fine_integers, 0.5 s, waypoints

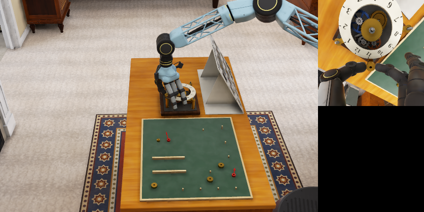R 892 -112 96, -4 3 -100, -75 66 5, 20, tips 0 -24 158, 30 100 174, 0 20 160, -30 100 173. Camera 600 1388 1205, 17 -78 -61, -98 -21 -1
89232,-11192,9635,12861,-28420,-667,2039,0,-2371,15761,3034,9996,17370,0,1998,16045,-3034,10024,17341

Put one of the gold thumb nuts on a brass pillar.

89232,-11203,9373,12867,-28420,-666,585,0,-2137,15662,3034,10002,17364,0,1604,15787,-3034,10015,17319
